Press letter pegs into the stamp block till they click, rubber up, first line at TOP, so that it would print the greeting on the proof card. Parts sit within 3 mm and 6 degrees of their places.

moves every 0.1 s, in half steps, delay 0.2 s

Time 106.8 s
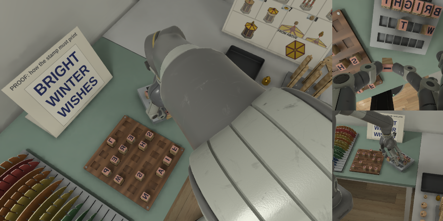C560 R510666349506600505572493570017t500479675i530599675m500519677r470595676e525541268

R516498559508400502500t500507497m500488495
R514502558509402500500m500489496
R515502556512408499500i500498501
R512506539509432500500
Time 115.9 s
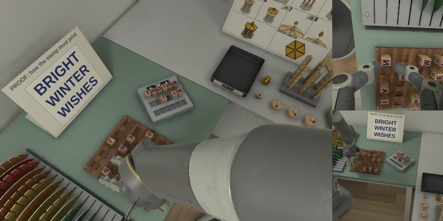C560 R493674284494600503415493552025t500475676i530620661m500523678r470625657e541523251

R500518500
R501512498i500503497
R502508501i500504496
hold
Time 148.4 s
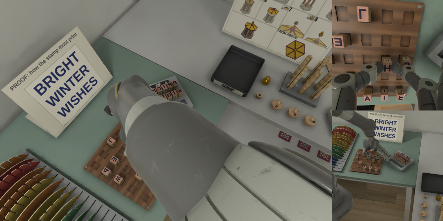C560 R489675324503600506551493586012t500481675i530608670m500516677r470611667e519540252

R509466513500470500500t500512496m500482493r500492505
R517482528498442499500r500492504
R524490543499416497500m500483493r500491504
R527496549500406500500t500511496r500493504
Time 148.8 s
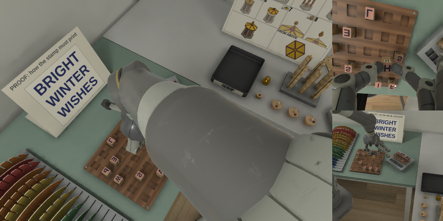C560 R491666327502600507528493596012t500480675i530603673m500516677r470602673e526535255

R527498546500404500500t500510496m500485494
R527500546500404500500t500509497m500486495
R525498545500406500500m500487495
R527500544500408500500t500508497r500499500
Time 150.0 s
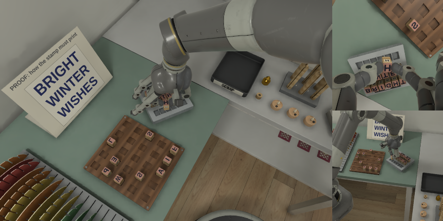C560 R508666357494600498404493471013t500480675i530603673m500516677r470594676e553537291

R504508506
R500506500500498500500
hold
hold
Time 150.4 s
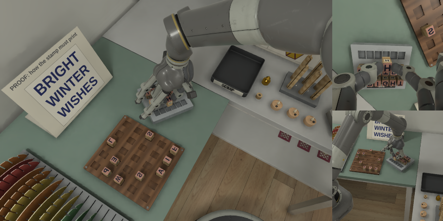C560 R509668359494600497410493457013t500480675i530603673m500516677r470594676e554538294

R500500500
hold
R500504500499500502500
R501512498497500505500
R503518499497500507500
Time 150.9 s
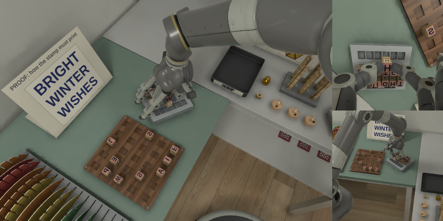C560 R509668359493600497410493457013t500480675i530603673m500516677r470594676e555539294

R503524499
R500522500
R500518500
R500512500
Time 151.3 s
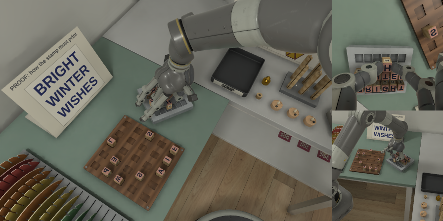C560 R509673358490599495410489457013t500480675i530603673m500516677r470594676e556541297

R500510500
R500508500
R502508501
R503508499
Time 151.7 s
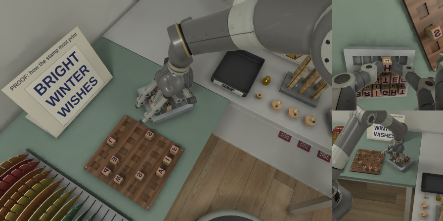C560 R509675359490599495410489457012t500481675i530603673m500516677r470594676e555542298

hold
R500504500
hold
Rm500489497
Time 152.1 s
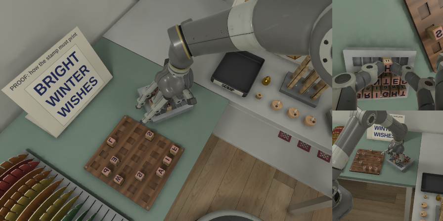C560 R510676359490599495410489457008t500482675i530603673m500514676r470594676e555542298

Rt500504499i500503498m500494498
Rt500501500i500501500m500499500
Rt500498500m500502500
Rt500497500m500503500
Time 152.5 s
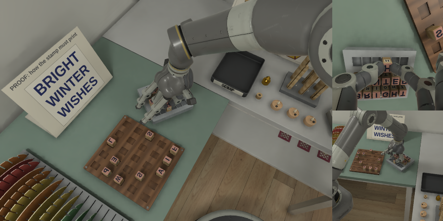C560 R509676359490599495410489457008t500483675i530603674m500514676r470594676e555542298

Rt500495500m500504500
hold
Ri500501500m500502500r500504498
hold
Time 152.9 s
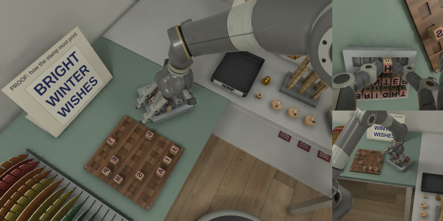C560 R510677359490599495410489457016t500479675i530604673m500518677r470594676e555542299

R500498500i500502499
R500492500
R500484500
R498472499503500495500i500503498r500502499
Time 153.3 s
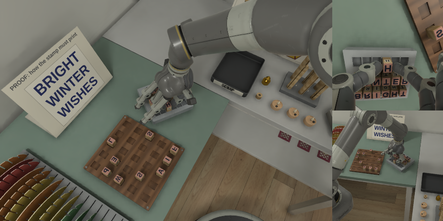C560 R510676359490599495410489457018t500478675i530604673m500519677r470598675e555542298

R498470499503500493500t500499501i500509494m500502501r500513493
R496482498t500498501i500507495m500503501r500517490
Ri500513490r500516490
Ri500509493m500503501r500515489
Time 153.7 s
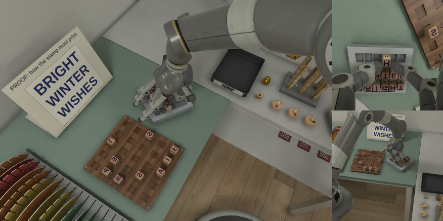C560 R509671358493600497410493457020t500477675i530610669m500520677r470608670e554540295

Rt500504500i500514488m500497500r500512491
R500500500m500496500
Rt500505500
Rt500505500i500507494m500496500r500501499
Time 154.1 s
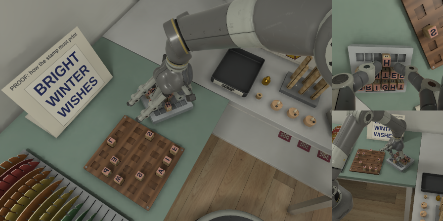C560 R509671359493600497410493457019t500478676i530618663m500520678r470624658e554540295

Rt500504500m500496500
Rt500504500
Rt500504500m500496500
Rt500504500m500496500
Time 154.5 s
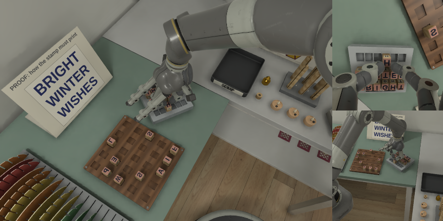C560 R509671359493600497410493457009t500483676i530623659m500515678r470625657e554540295

Rt500504500m500496500
Rt500504500m500496500
Rt500504500m500496500
Rt500504500m500496500
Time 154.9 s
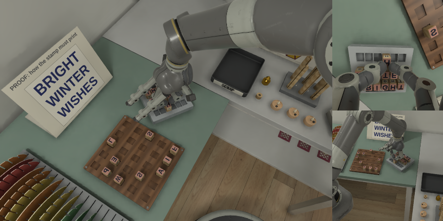C560 R509671359493600497410493457001t500487676i530623658m500511678r470625657e554540295

R500502500t500502499m500498499
R500504500t500510496i500499501m500485493r500496503
R500508500t500519490i500496504m500471484r500493506
R500512500t500527485i500492507m500461475r500493506
R500514500i500491507r500492506
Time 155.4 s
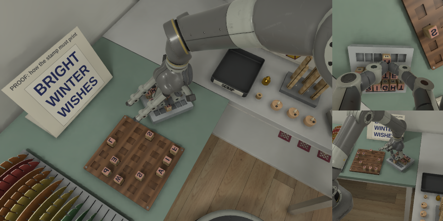C560 R509672359493600497410493457000t500490675i530623659m500508677r470623659e554540296

R500516500i500492506r500492506
R500518500t500521488i500492506m500466480r500492506
R500516500t500518491i500493505m500471484r500492505
Rt500515493i500495503m500476488r500492505
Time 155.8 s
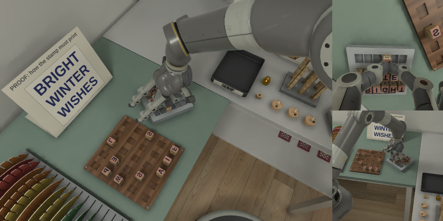C560 R509674359493600497410493457000t500491675i530613666m500508677r470614666e554541297

Rt500511495i500502499m500481491r500496502
Rt500508497i500503497m500487495
R500506500t500506497i500504497m500489495r500501499
R500492500t500500499i500506496m500497498r500508495
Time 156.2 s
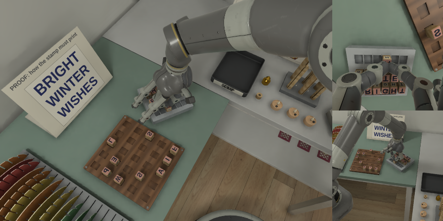C560 R509674359493600497410493457000t500491675i530609669m500508677r470606671e554541297

R500482496500498500500t500491500i500511491m500508500r500514490
R499480484500494500500t500487501i500512490m500512501r500515489
R500484464500488500500i500506495m500512501r500512490
R499492437500478500500m500508501
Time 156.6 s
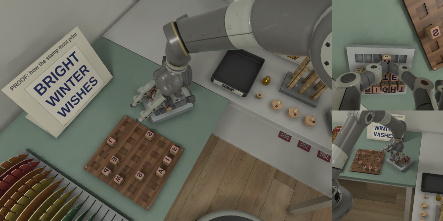C560 R509672358493600497411493456001t500487675i530618663m500511677r470615665e555539295

R501496416500470500500i500505496r500504497
R501498407501466498500i500504496e502464459
R499500406501466498500e502468459
R499500406498468499500i500503497e505472462
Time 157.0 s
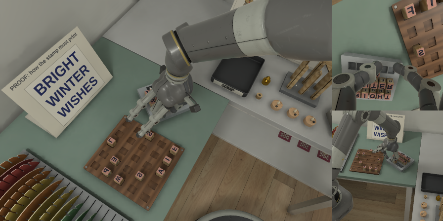C560 R509670343494600496420493440020t500477676i530622659m500521678r470625656e556532287

R500500409498468499500i500505496
R499502411498468499500i500503497
R499506420498472499500i500503497
R500512445498480499500
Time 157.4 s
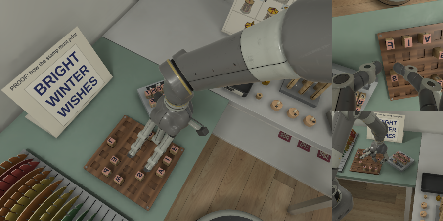C560 R509670322495600495438493422021t500477676i530623658m500521678r470625657e558526279

R501514470498488499500
R499516488
R500512496
R500506500
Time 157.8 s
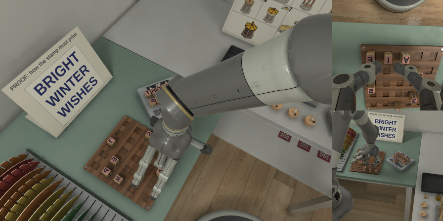C560 R509673312497600494449493414021t500477676i530625657m500521678r470625657e557525277

hold
hold
hold
R500512500
R498524499
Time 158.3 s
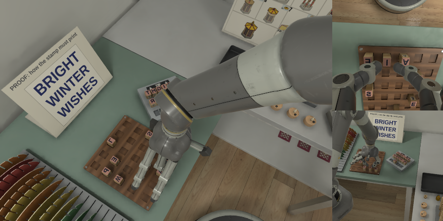C560 R509674312497600494449493414021t500477676i530625657m500521678r470625657e557526278

R498526499
R500518500
R502510501
R500508500t500504499m500496500
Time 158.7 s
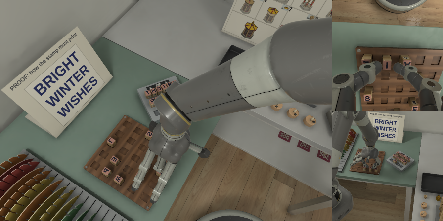C560 R509678311497600494449493414021t500477676i530625657m500521678r470625657e554528281

Rt500506498i500498502m500493498r500499501
Rt500514495i500493506m500482493r500496504
Rt500515494m500479491r500492507
R502498501i500492506m500481492r500491507
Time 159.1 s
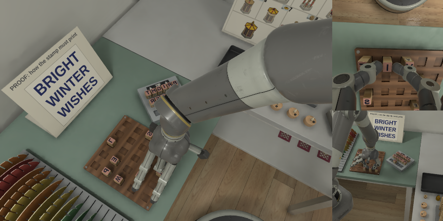C560 R509680312497600494449493414015t500479676i530624657m500518677r470625657e554529281

R502490501t500513495i500492506m500481492r500492507
R500478500i500492506r500492506
R500458500t500512496i500492505m500482493r500492505
R500444500502502501500i500492505r500492505
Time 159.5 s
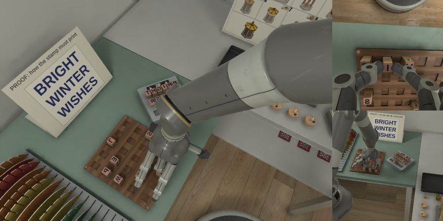C560 R509678312497600494449493414012t500481675i530615665m500517677r470615665e555527280

R502450505500514500500i500492505r500493504
R504466515498530499500t500511496i500492505m500483493r500492505
R505482531500558500500t500510496i500492505m500484494r500492504
R508490539500584500500i500493504m500485494
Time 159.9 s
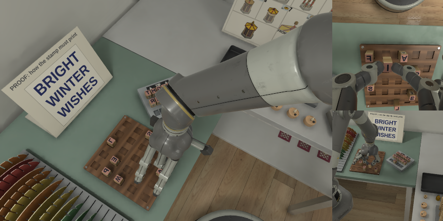C560 R509668312496600495442493419013t500481675i530605671m500517677r470606671e559523274

R510494545500596500500t500509497m500486495
R510498549500598500500i500498501r500496502
R510502549500600500500i500499500r500496502
R510502547500602500500t500508497e470508492
